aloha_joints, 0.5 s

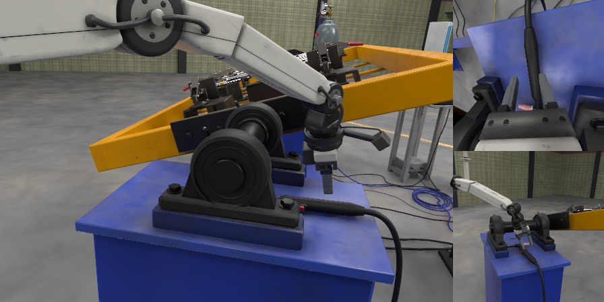R joints -5 76 36 4 46 -132, 818 75 76, 36 8 -93, -65 -69 -32, 35. Camera 287 -360 343, 52 79 -31, 84 -54 4
[-0.092, 1.324, 0.636, 0.071, 0.805, -2.300, 0.51]

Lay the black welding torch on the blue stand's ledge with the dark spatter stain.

[-0.121, 1.444, 0.529, -0.009, 0.825, -2.243, 0.51]
